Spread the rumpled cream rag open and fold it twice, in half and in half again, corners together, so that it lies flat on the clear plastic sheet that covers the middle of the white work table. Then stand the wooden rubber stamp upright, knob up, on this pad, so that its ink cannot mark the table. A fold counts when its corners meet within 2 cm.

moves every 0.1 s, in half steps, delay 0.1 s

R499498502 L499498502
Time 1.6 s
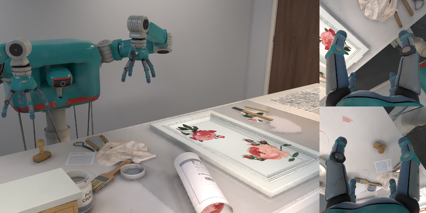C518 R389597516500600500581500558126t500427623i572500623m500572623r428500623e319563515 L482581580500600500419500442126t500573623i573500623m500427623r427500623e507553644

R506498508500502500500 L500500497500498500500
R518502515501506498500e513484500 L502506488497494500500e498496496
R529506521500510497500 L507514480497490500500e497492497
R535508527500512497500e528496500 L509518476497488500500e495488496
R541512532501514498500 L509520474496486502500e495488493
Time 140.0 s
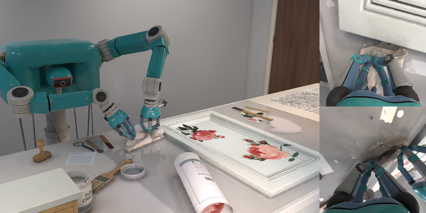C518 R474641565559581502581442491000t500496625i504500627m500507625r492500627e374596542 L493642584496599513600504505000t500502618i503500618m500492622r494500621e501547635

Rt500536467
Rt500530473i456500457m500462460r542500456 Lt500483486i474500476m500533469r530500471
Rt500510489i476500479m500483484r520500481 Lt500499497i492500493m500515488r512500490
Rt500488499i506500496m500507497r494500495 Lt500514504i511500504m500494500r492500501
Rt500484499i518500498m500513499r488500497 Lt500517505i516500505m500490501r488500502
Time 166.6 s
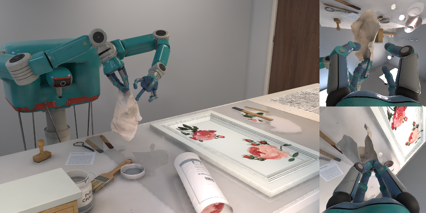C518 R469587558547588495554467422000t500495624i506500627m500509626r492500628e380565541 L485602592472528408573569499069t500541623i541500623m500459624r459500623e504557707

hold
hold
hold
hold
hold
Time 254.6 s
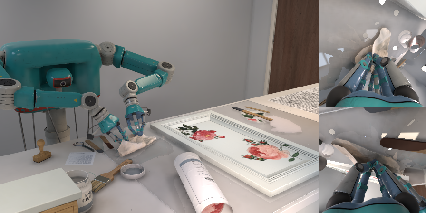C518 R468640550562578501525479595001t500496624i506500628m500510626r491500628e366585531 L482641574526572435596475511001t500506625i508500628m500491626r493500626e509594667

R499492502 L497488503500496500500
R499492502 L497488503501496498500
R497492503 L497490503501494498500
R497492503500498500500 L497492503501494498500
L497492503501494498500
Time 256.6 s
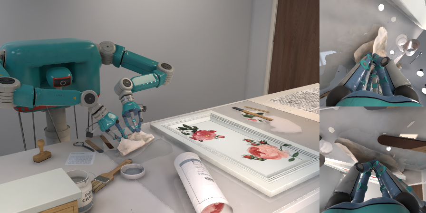C518 R467638552562578501522482596001t500496624i506500628m500510626r491500628e366584531 L479638577532572438595475520001t500506625i508500628m500491626r494500626e509595665

hold
hold
hold
hold
hold
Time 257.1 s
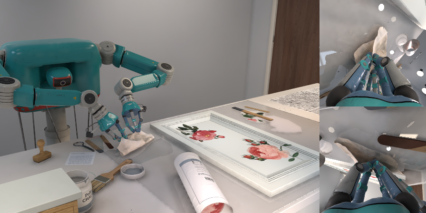C518 R467638552562578501522482596001t500496624i506500628m500510626r491500628e366584531 L479638577532572438595475520001t500506625i508500628m500491626r494500626e509595665

hold
hold
hold
hold
hold
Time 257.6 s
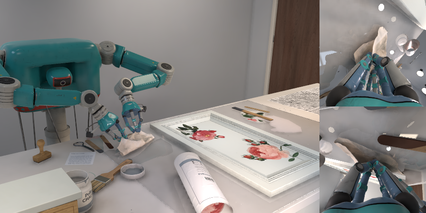C518 R467638552562578501522482596001t500496624i506500628m500510626r491500628e366584531 L479638577532572438595475520001t500506625i508500628m500491626r494500626e509595665

hold
hold
hold
hold
hold
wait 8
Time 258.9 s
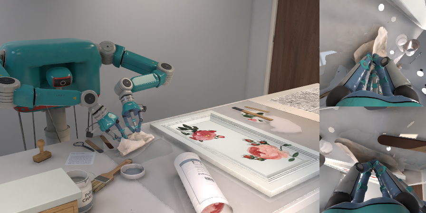C518 R467638552562578501522482596001t500496624i506500628m500510626r491500628e366584531 L479638577532572438595475520001t500506625i508500628m500491626r494500626e509595665

hold
hold
hold
hold
hold
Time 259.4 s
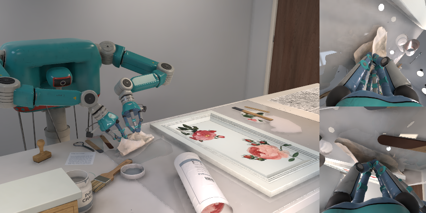C518 R467638552562578501522482596001t500496624i506500628m500510626r491500628e366584531 L479638577532572438595475520001t500506625i508500628m500491626r494500626e509595665

hold
hold
hold
hold
hold
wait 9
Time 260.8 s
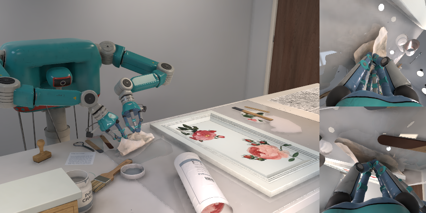C518 R467638552562578501522482596001t500496624i506500628m500510626r491500628e366584531 L479638577532572438595475520001t500506625i508500628m500491626r494500626e509595665

hold
hold
hold
hold
hold
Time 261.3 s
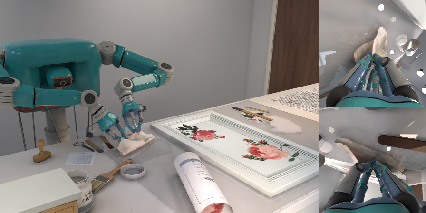C518 R467638552562578501522482596001t500496624i506500628m500510626r491500628e366584531 L479638577532572438595475520001t500506625i508500628m500491626r494500626e509595665

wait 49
Rt500507496i483500492m500483491
Rt500500498i492500495m500491494r510500494
Rt500489499i507500497m500503496r496500495
Rt500484500i517500498m500510497r489500495
Rt500483501i516500496m500510498r487500496
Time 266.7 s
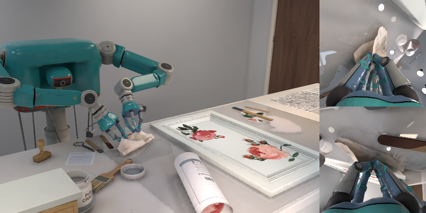C518 R467638552562578501522482596004t500494622i507500627m500511625r490500627e366584531 L479638577532572438595475520001t500506625i508500628m500491626r494500626e509595665

Ri511500497m500510499r489500498
Rt500497500i504500498m500504500r495500500
Ri501500500
Rr499500501
Rt500504499i496500499m500496499r504500499
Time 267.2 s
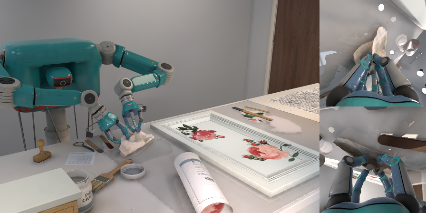C518 R467638552562578501522482596030t500478623i521500623m500521623r479500623e366584531 L479638577532572438595475520001t500506625i508500628m500491626r494500626e509595665

Rt500507497i490500496m500490496r510500496
Rr509500496
Rt500497501i504500501m500503501r497500501
Ri507500503
Rm500507503
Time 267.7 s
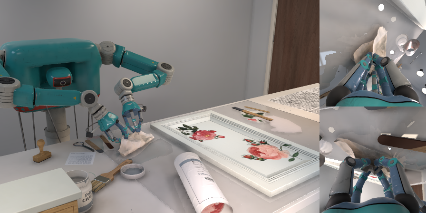C518 R467638552562578501522482596017t500484621i513500620m500515621r486500620e366584531 L479638577532572438595475520001t500506625i508500628m500491626r494500626e509595665

Rm500503501
hold
hold
hold
hold
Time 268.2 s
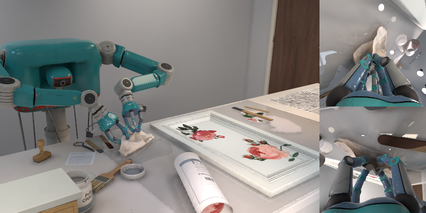C518 R467638552562578501522482596029t500479623i520500623m500521623r480500623e366584531 L479638577532572438595475520001t500506625i508500628m500491626r494500626e509595665

hold
hold
hold
hold
hold
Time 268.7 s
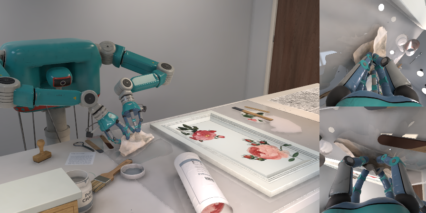C518 R467638552562578501522482596029t500479623i520500623m500521623r480500623e366584531 L479638577532572438595475520001t500506625i508500628m500491626r494500626e509595665

hold
hold
hold
hold
hold
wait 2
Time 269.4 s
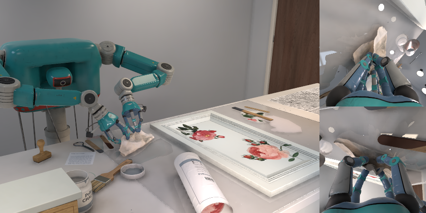C518 R467638552562578501522482596029t500479623i520500623m500521623r480500623e366584531 L479638577532572438595475520001t500506625i508500628m500491626r494500626e509595665

hold
hold
hold
hold
hold
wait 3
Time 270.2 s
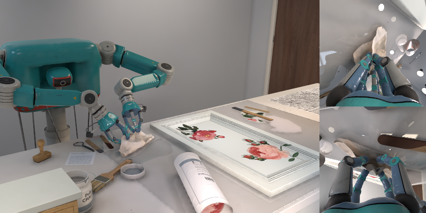C518 R467638552562578501522482596029t500479623i520500623m500521623r480500623e366584531 L479638577532572438595475520001t500506625i508500628m500491626r494500626e509595665

hold
hold
hold
hold
hold
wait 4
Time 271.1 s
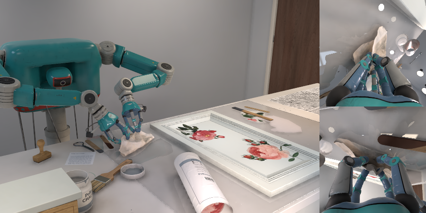C518 R467638552562578501522482596029t500479623i520500623m500521623r480500623e366584531 L479638577532572438595475520001t500506625i508500628m500491626r494500626e509595665

hold
hold
hold
hold
hold
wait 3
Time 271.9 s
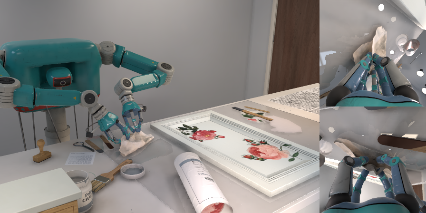C518 R467638552562578501522482596029t500479623i520500623m500521623r480500623e366584531 L479638577532572438595475520001t500506625i508500628m500491626r494500626e509595665

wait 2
R497496500t500493500i508500500m500507500r493500500
R497496497t500489500i512500500m500511500r489500500
R497494495r490500500
R497494495i506500500m500506500
R497494495
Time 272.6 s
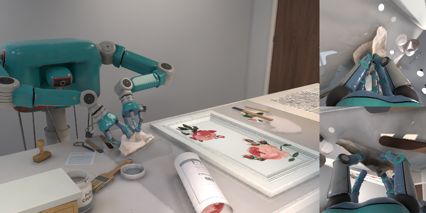C518 R467638551562578501522481596048t500469623i530500623m500530623r470500623e365584530 L479638577532572438595475520001t500506625i508500628m500491626r494500626e509595665

R495496493
R495496493
R495494493
R495494493
R495494493
